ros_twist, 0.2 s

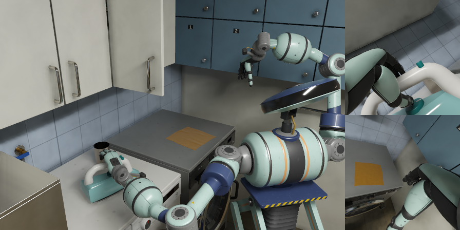R 383 24 1288, 0 0 -100, 100 0 0, 96, tips 15 -12 123, 21 106 124, 4 106 125, -13 107 122. L 301 675 976, 73 28 -62, -58 -21 -79, 49, tips 15 -11 124, 21 -75 126, 4 -75 125, -12 -75 121. Camera -924 664 1716, 90 -20 -39, -22 -98 0

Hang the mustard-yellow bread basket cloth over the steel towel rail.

right_twist: {linear: {x: 0.000, y: 0.000, z: 0.000}, angular: {x: 0.00, y: 0.00, z: 0.00}}
right_gripper: {position: 0.096}
right_thumb: {thumb_x: 0.000, thumb_y: 0.000, thumb_z: 0.000}
right_index: {index_x: 0.000, index_y: 0.000, index_z: 0.000}
right_middle: {middle_x: 0.000, middle_y: 0.000, middle_z: 0.000}
right_ring: {ring_x: 0.000, ring_y: 0.000, ring_z: 0.000}
left_twist: {linear: {x: 0.000, y: 0.000, z: 0.000}, angular: {x: 0.00, y: 0.00, z: 0.00}}
left_gripper: {position: 0.043}
left_thumb: {thumb_x: -0.001, thumb_y: -0.019, thumb_z: 0.001}
left_index: {index_x: 0.000, index_y: 0.000, index_z: 0.000}
left_middle: {middle_x: 0.000, middle_y: 0.000, middle_z: 0.000}
left_ring: {ring_x: 0.000, ring_y: 0.000, ring_z: 0.000}
